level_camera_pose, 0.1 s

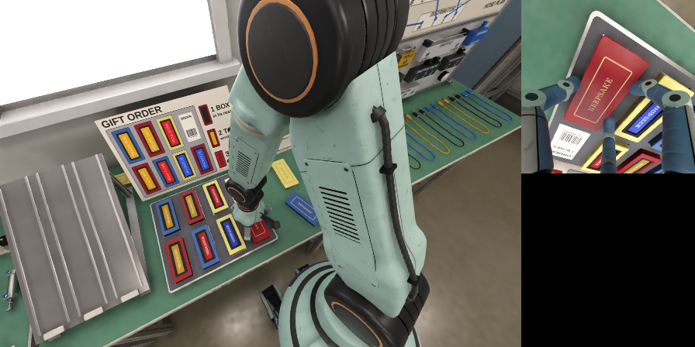R -34 664 253, 0 100 0, -90 0 -43, 68, tips 0 -48 147, 33 20 146, -33 21 146. Base. Head -28 56. Camera 1516, 0 83 56, 100 0 0
R491666313500600500410500457068t500500500i500500500m500500500 B500500500 E500500

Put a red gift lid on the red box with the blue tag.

R492667313500600500410500457053t500514498i500490499m501490498
